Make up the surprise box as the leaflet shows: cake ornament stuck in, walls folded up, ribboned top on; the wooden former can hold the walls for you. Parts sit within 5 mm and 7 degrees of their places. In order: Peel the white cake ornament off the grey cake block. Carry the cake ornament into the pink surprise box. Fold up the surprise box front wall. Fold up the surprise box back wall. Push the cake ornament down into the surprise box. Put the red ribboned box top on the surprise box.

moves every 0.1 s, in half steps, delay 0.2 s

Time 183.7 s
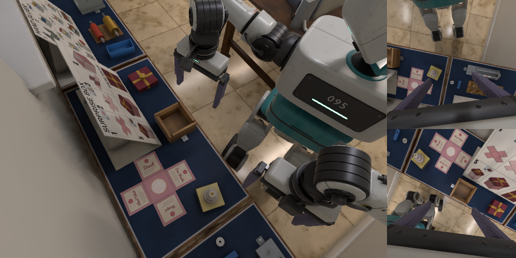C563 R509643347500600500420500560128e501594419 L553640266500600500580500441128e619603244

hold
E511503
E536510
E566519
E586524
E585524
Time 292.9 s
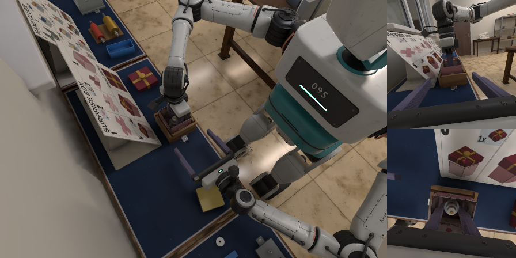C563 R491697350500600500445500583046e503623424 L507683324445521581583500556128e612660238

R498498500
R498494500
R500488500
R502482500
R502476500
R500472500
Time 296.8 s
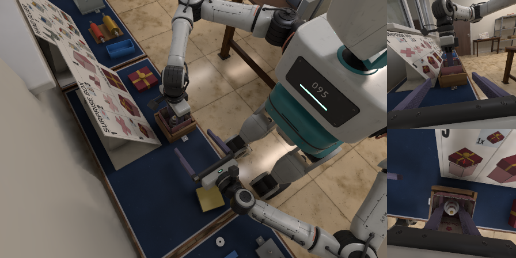C563 R491696350500600500445500583046e503623424 L507683324445521581583500556128e612660238

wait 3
R502500500
hold
hold
R500502500
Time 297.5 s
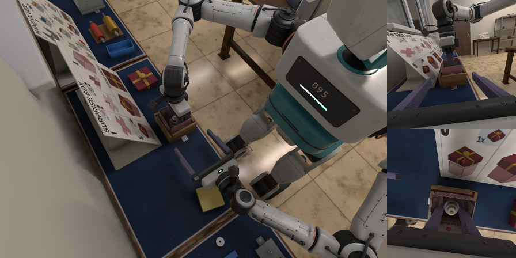C563 R491697350500600500445500583046e503623424 L507683324445521581583500556128e612660238

hold
R500502498
hold
R500502500
hold
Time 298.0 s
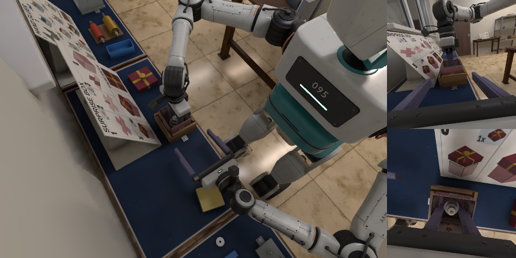C563 R491697350500600500445500583046e503623424 L507683324445521581583500556128e612660238

R500502500500500500490
hold
R500504500
R500504500
R500506500
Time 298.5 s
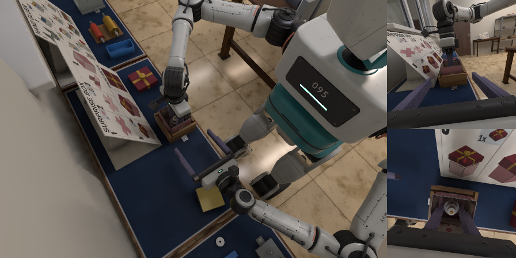C563 R491697350500600500445500583045e503623424 L507683324445521581583500556128e612660238

hold
R502508500
hold
R502510500
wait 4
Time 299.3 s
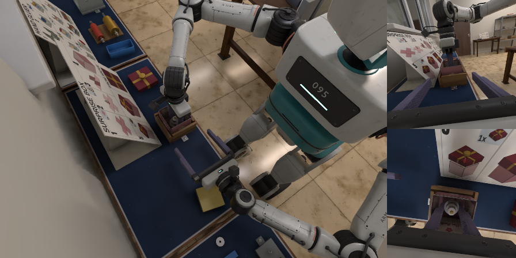C563 R491697350500600500445500583045e503623424 L507683324445521581583500556128e612660238

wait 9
R502508500
hold
R502506500
hold
R502504500
R502502500500500498515
R502502500500500498507
hold
hold
hold
R500502500
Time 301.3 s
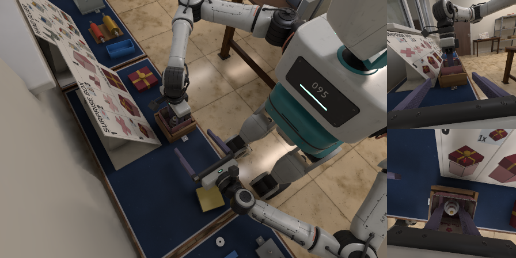C563 R491697350500600500445500583057e503623424 L507683324445521581583500556128e612660238

hold
hold
hold
hold
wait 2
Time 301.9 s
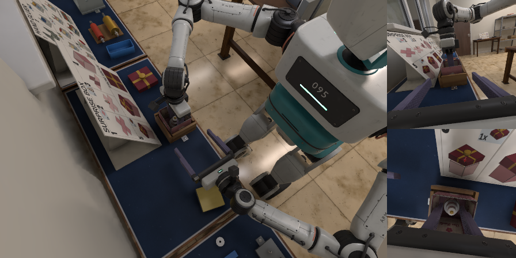C563 R491698350500600500445500583052e503623424 L507683324445521581583500556128e612660238

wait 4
R500498500
R500496500
R500492498
R500490498
R500488498
R500484500
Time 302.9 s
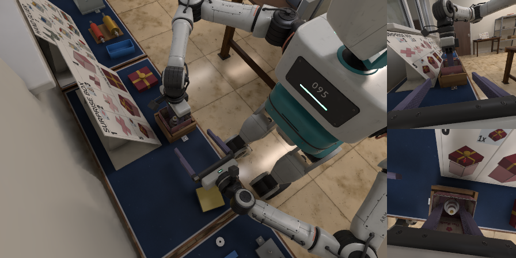C563 R491696350500600500445500583052e503623424 L507683324445521581583500556128e612660238

R500480500e500484502
R500474500
R500468500
R502464500
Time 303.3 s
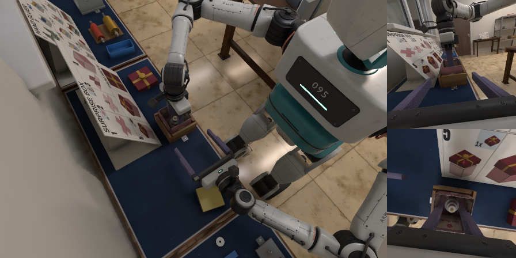C563 R491692350500600500445500583052e503620424 L507683324445521581583500556128e612660238

R500458502
R500454502
R498452502
R495450503
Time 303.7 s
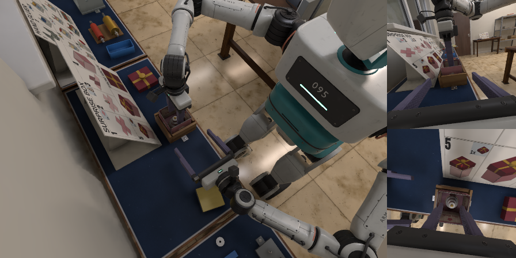C563 R491684350500600500445500583052e503618424 L507683324445521581583500556128e612660238

R487452516500504500500
R480460531500510500510
R471472541500516500500
R466484546502520500528
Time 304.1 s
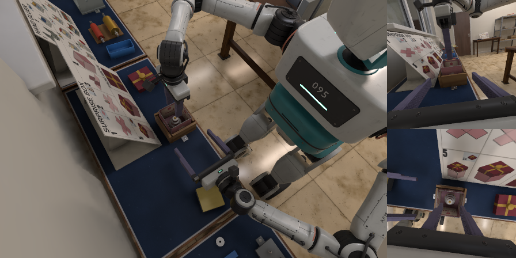C563 R489673353500600500448500585052e504614427 L507683324445521581583500556128e612660238

R464492550502526500500
R463494552500532500540
R463498554500536500525
R463502554500538500520
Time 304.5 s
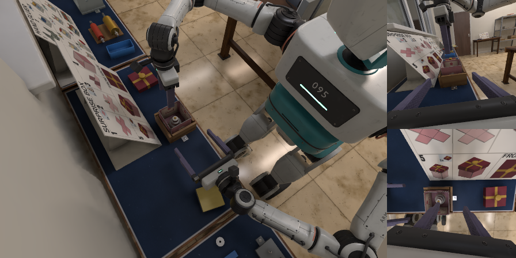C563 R481670364500600500465500594092e507615433 L507683324445521581583500556128e612660238

R463506554502538500500
R463506554502538500506
R463508552500538500500
R464512550500538500500
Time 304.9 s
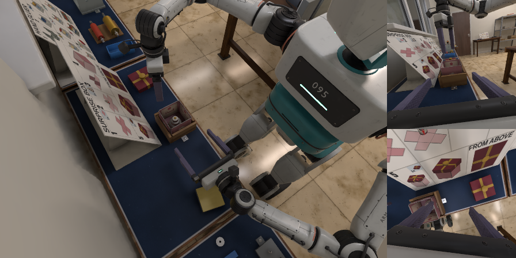C563 R473671376501600500493500600118e510616439 L507683324445521581583500556128e612660238

R466516550500536502500
R468516549502536502500e513500517
R468516547502538500500e510496512
R467516542500538500500
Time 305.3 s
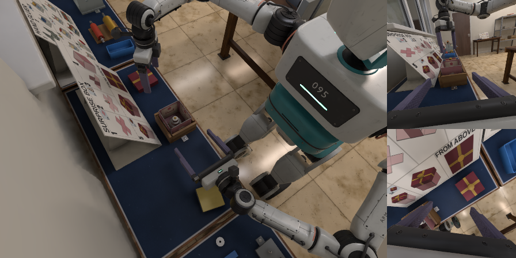C563 R465674387500600500522500598118e513617443 L507683324445521581583500556128e612660238

R471520541500538500500
R474524540500536502500
R475524536500536502500
R475526532502536500500
